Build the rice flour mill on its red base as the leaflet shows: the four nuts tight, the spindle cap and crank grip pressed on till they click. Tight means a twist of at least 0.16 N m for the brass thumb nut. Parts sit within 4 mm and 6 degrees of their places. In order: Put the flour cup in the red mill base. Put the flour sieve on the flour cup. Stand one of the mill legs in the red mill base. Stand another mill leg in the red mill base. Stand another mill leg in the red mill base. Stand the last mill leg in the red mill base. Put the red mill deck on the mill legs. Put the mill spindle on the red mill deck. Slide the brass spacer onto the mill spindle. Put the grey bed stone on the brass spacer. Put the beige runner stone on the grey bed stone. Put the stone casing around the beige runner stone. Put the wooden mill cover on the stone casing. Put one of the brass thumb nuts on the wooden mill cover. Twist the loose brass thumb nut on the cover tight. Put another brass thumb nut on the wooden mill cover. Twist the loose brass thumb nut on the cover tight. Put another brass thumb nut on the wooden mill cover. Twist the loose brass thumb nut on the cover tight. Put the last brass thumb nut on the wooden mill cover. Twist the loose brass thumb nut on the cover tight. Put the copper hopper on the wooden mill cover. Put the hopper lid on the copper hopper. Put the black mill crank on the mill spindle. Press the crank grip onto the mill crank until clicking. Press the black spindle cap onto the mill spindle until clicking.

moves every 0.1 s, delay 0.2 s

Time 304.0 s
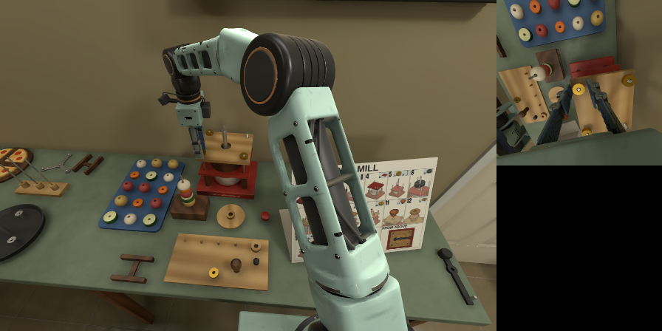C546 R463623388500600501490499600036e514533319 E504546

R500500500500466500500
R500500500500488500500
R499500502501518500500
R499500503501544501500
R499500503501555501500
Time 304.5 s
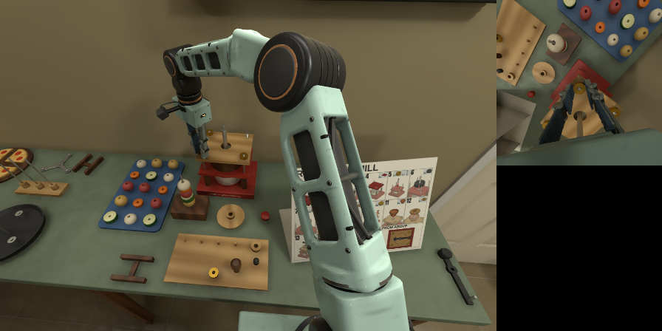C546 R463623387500600501427500568027e518534322 E504546

R499500503501556501493
R499499503501556500504
R500499503501557500500
R500499503501556501500
R500499503501556501500
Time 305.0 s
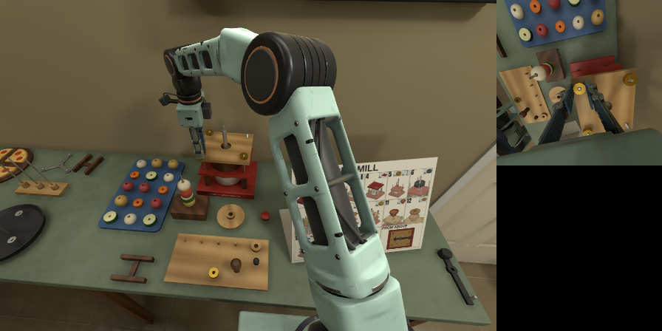C546 R463623387500600500511500599026e513532319 E504546

R500499502501557500500
R500499502501557500500
R500499502501557501500
R500499502501557501500
R500499501501555500500
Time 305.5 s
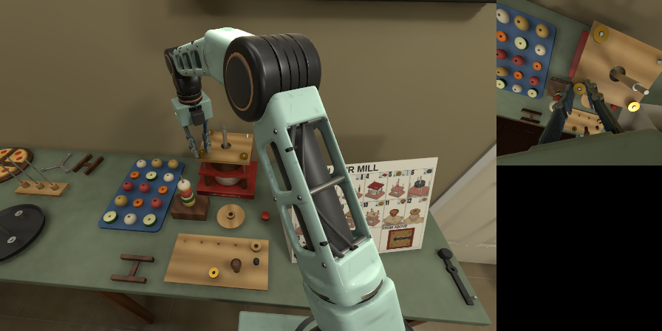C546 R464623388500600500592500540026e508531315 E504546

R500499501501555500500
R500499501501557501500
R500498501501556501500
R500498501501556500500
R499498501501556500500
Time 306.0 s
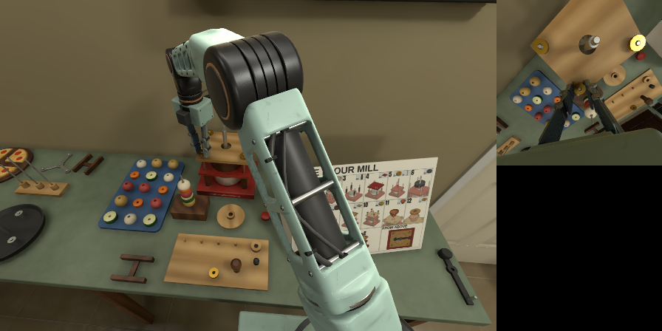C546 R464623387500600500580500440026e502531312 E504546

R499498500502555501500
R499498501502556501500
R499498501501556500500
R498498501501555500500
R498498501501556501500
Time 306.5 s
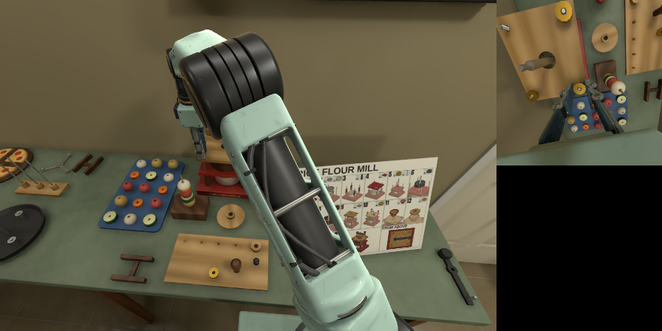C546 R464623387500600501487500401026e496531308 E504546

R498498501501552501500
R499498501501532500500
R499498501501512500500
hold
hold
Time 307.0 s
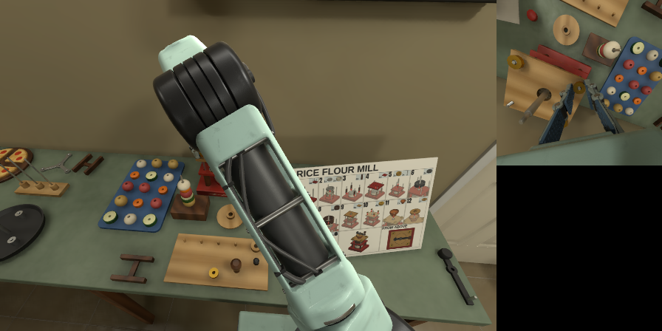C546 R464623387500600500415500448026e491533306 E504546

R499498501500476500515
R500498501500451500510
R501499501500443500500
R501501500500442499500
R500501501500442499500
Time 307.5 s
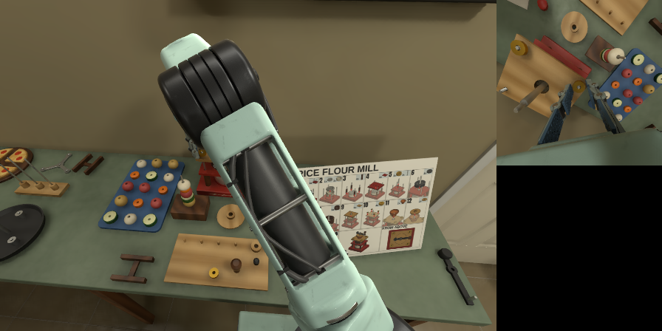C546 R464623387500600501437501423036e493532307 E504546

R500500501499444499500
R501500501499443499500
R500501501499443500500
R500500501499442500500
R500500501500443500500
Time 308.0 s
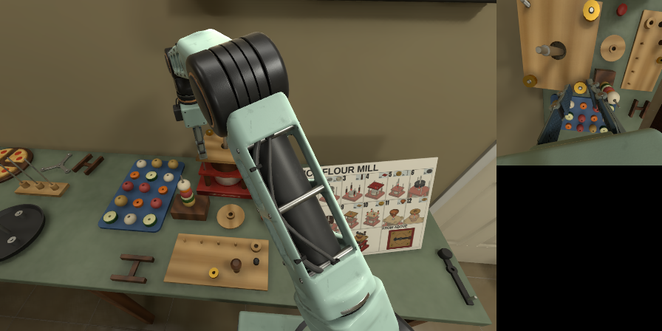C546 R464623387500600501539501408036e499531310 E504546

R499500500500443500500
R499500500500442499500
R499501500500443499500
R500501500499442499500
R500500500499443499500
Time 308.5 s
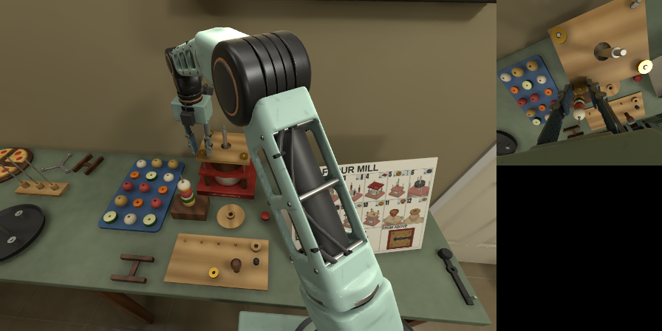C546 R464623388500600501600500492036e505531314 E504546

R499500500500443500500
R499500499500443500500
R499500499500442499500
R499500500500443499500
R500500500499444500500
